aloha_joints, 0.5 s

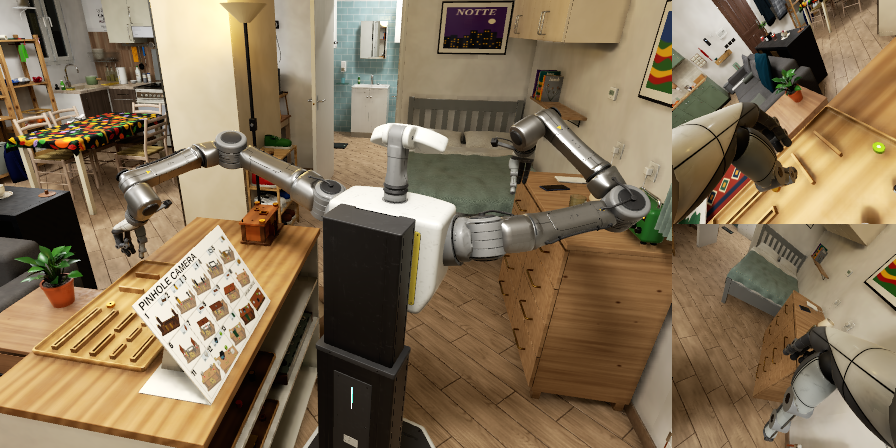R joints 75 71 -31 111 -102 101 -129, 546 -237 327, 0 0 -100, 100 0 0, 104, tips 9 -10 133, 25 112 135, 7 113 135, -11 113 131. L joints 102 103 92 83 -73 -71 -80, -218 768 154, 1 0 -100, 8 -100 0, 32, tips 15 -27 134, 26 -74 135, 7 -75 135, -11 -43 71. Torso joints 700. Base. Camera -930 -368 808, 79 44 -42, 49 -87 0
[1.776, 1.802, 1.609, 1.453, -1.268, -1.240, -1.397, 0.31, 0.015, -0.027, 0.134, 0.026, -0.074, 0.135, 0.007, -0.075, 0.135, -0.011, -0.043, 0.071, 1.315, 1.235, -0.539, 1.938, -1.788, 1.771, -2.247, 1.00, 0.009, -0.010, 0.133, 0.025, 0.112, 0.135, 0.007, 0.113, 0.135, -0.011, 0.113, 0.131, 0.700, 0.000, 0.000, 0.000]

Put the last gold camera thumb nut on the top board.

[1.811, 2.026, 1.619, 1.177, -1.346, -1.052, -1.165, 0.31, 0.015, -0.027, 0.134, 0.026, -0.075, 0.135, 0.007, -0.075, 0.135, -0.011, -0.043, 0.071, 1.316, 1.233, -0.541, 1.936, -1.790, 1.772, -2.248, 1.00, 0.009, -0.010, 0.133, 0.025, 0.112, 0.135, 0.007, 0.113, 0.135, -0.011, 0.113, 0.131, 0.699, 0.000, 0.000, 0.000]
